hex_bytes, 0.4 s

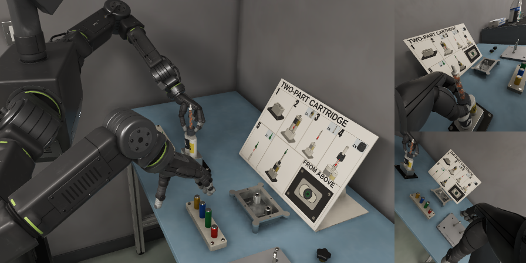R -33 489 601, 0 100 0, 85 0 53, 81, tips 13 -10 103, 18 89 104, 3 90 105, -11 90 102, -24 88 86. L -23 628 1107, -4 89 -45, -100 0 7, 21, tips 13 -23 104, 20 -56 105, 5 -56 104, -8 -36 47, -18 -35 42. Camera 772, 0 50 87, 100 0 0

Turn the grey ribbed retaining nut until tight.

7FB7FC8018008008000008008008008008008008008008008008008008008008007FE7F78036627F8B2DEEC8027F47FA800800800800800800800800800800800800
